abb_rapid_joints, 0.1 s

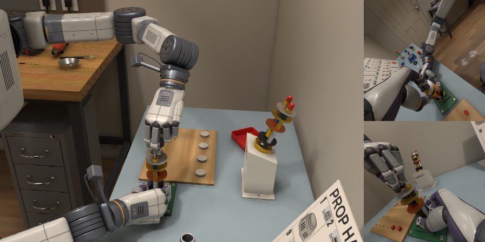R joints 21 50 -40 106 95 -16 27, 539 -107 864, 5 93 -36, 99 -1 12, 8, tips 22 30 124, 17 63 125, 6 43 72, -10 40 64, -21 39 58. L joints 92 14 -88 74 118 -66 -47, 541 -80 966, 0 0 -100, 21 98 0, 13, tips 15 -33 124, 24 -61 126, 7 -60 125, -9 -42 56, -22 -42 51. Torso joints 630. Base. Camera 677 -840 1475, -9 86 -50, 99 11 1
T_ROB_R: MoveAbsJ [21.1,50.0,-40.3,106.2,94.7,-16.1,26.6], vmax, fine, tool0;
T_ROB_R: g_MoveTo 7.8;
T_ROB_R: Set_thumb [21.7,30.3,123.8];
T_ROB_R: Set_index [17.0,62.8,124.9];
T_ROB_R: Set_middle [5.8,43.4,72.1];
T_ROB_R: Set_ring [-10.1,40.0,64.5];
T_ROB_R: Set_little [-21.1,38.9,58.1];
T_ROB_L: MoveAbsJ [92.0,14.0,-88.0,74.2,117.5,-65.8,-46.7], vmax, fine, tool0;
T_ROB_L: g_MoveTo 12.7;
T_ROB_L: Set_thumb [14.8,-33.0,123.8];
T_ROB_L: Set_index [24.2,-61.0,125.6];
T_ROB_L: Set_middle [6.7,-60.4,125.2];
T_ROB_L: Set_ring [-9.3,-41.9,56.2];
T_ROB_L: Set_little [-21.9,-41.9,50.6];
Set_torso [629.8];
Set_base [0.0,0.0,0.0];

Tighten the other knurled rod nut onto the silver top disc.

T_ROB_R: MoveAbsJ [21.1,49.6,-41.0,105.1,94.4,-16.8,26.3], vmax, fine, tool0;
T_ROB_R: g_MoveTo 8.3;
T_ROB_R: Set_thumb [14.8,29.6,123.9];
T_ROB_R: Set_index [15.0,63.4,125.1];
T_ROB_R: Set_middle [6.2,43.4,71.9];
T_ROB_R: Set_ring [-10.3,40.2,64.3];
T_ROB_R: Set_little [-21.0,39.3,57.6];
T_ROB_L: MoveAbsJ [97.9,18.3,-96.2,86.2,107.0,-50.1,-14.7], vmax, fine, tool0;
T_ROB_L: g_MoveTo 12.9;
T_ROB_L: Set_thumb [14.8,-32.3,123.9];
T_ROB_L: Set_index [24.0,-59.9,125.3];
T_ROB_L: Set_middle [6.7,-60.3,125.2];
T_ROB_L: Set_ring [-9.8,-41.5,56.0];
T_ROB_L: Set_little [-21.6,-42.0,50.6];
Set_base [-0.1,0.0,0.0];
